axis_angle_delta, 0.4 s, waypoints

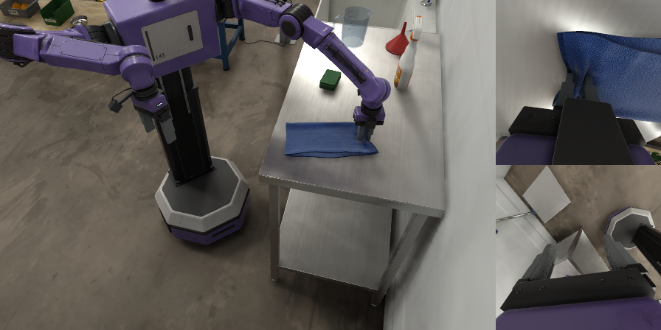R 490 -194 1182, 18 0 -98, -92 -35 -17, 86. L 620 475 918, 0 0 -100, -51 -86 0, 20. Camera 1306 -314 1951, -58 27 -77, 48 88 -5

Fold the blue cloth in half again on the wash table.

right position: 0.1 0.1 0.0; rotation: -0.53 0.84 0.07 0.1
left position: 0.0 0.1 -0.3; rotation: -0.36 0.91 0.22 0.1; gripper: 0.6
